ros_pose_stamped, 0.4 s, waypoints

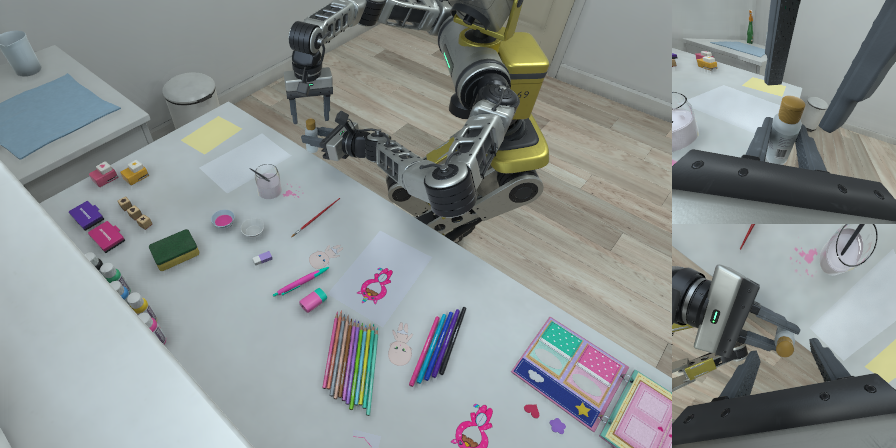R 471 115 141, 0 0 -100, 99 12 0, 70. L 474 114 82, 80 -56 -23, -57 -82 0, 32. Camera 430 1083 837, -1 -65 -76, -100 3 -1
right_pose: {position: {x: 0.4706, y: 0.1155, z: 0.1412}, orientation: {x: -0.662, y: -0.749, z: 0.001, w: 0.001}}
right_gripper: {position: 0.0697}
left_pose: {position: {x: 0.4740, y: 0.1142, z: 0.0816}, orientation: {x: 0.748, y: -0.233, z: 0.593, w: 0.187}}
left_gripper: {position: 0.0319}

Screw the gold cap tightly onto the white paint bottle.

right_pose: {position: {x: 0.4639, y: 0.1064, z: 0.1713}, orientation: {x: -0.662, y: -0.749, z: 0.000, w: 0.002}}
left_pose: {position: {x: 0.4739, y: 0.1143, z: 0.0818}, orientation: {x: 0.748, y: -0.233, z: 0.593, w: 0.187}}
left_gripper: {position: 0.0240}
